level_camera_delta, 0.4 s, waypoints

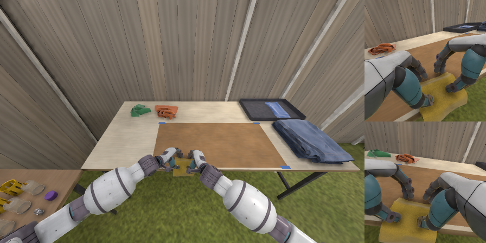R 48 723 415, -40 88 25, 20 -18 96, 51, tips 22 23 153, 30 94 155, 6 94 154. L -22 723 418, 46 88 7, -21 18 -96, 51, tips 22 -23 153, 30 -94 155, 6 -95 155. Base. Head 0 42. Camera 1550, 0 67 74, 100 0 0

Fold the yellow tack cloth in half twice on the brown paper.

R500504500501500500509t496492500i500500500m500500500 L500505500501500500501t496508500i501509502m499510503 E500500
